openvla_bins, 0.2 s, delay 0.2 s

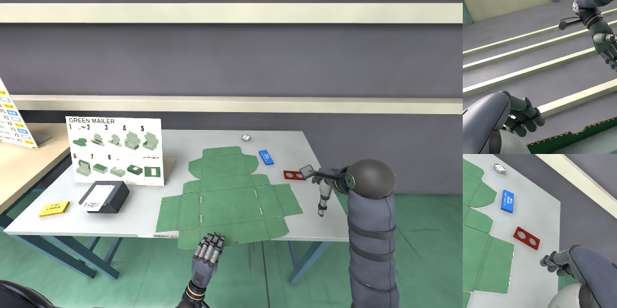R 264 125 528, 0 76 65, 23 -63 74, 96, tips 15 -12 123, 21 106 124, 4 106 125, -13 107 122, -28 104 102. L -36 311 606, 46 -58 67, 0 76 65, 52, tips 15 -14 124, 21 -80 125, 4 -81 126, -12 -81 122, -28 -83 109. Base. Head 13 41. Camera 634, 0 -76 -65

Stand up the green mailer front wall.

128 128 128 128 128 128 255 128 128 128 128 128 128 128 128 128 128 128 128 128 128 128 128 128 128 128 128 128 113 128 124 128 128 132 128 128 132 127 128 132 128 128 133 128 128 128 128 128 128
